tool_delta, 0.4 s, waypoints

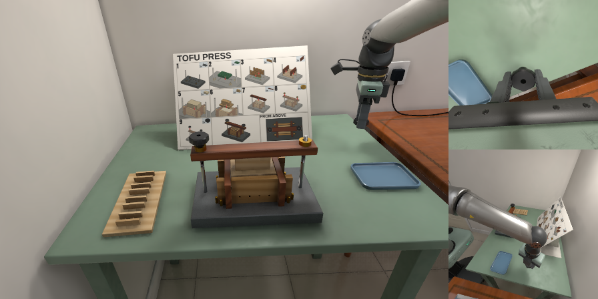R 373 317 671, -1 100 0, 35 0 94, 37. Base. Camera 1156, -3 50 87, 100 6 0

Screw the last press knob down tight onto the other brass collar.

R524450414500500445490
